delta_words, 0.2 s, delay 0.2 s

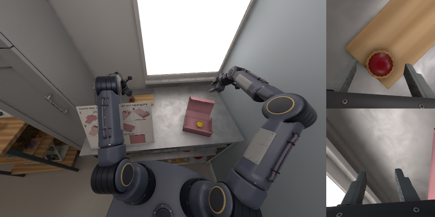R 356 530 611, -15 86 50, -36 42 -83, 44. L -277 665 656, 18 97 19, 71 0 -71, 75. Base. Head 12 52. Camera 740, 0 79 62, 100 0 0

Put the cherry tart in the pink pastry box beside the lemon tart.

L left 1 down 37 near 2 tipaway 0 close 4 B500500500
